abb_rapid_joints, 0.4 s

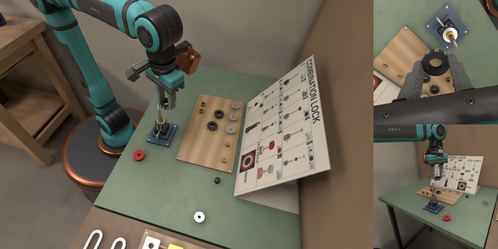R joints 44 -16 105 0 90 -84, 375 -301 196, 0 0 -100, -65 76 0, 37. Camera 406 -769 655, 4 63 -78, 100 -6 0
MoveAbsJ [43.8,-15.5,105.5,0.1,89.8,-84.5], vmax, fine, tool0;
g_MoveTo 37.5;

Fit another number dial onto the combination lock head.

MoveAbsJ [44.3,-19.0,108.6,0.1,90.3,-78.5], vmax, fine, tool0;
g_MoveTo 30.6;
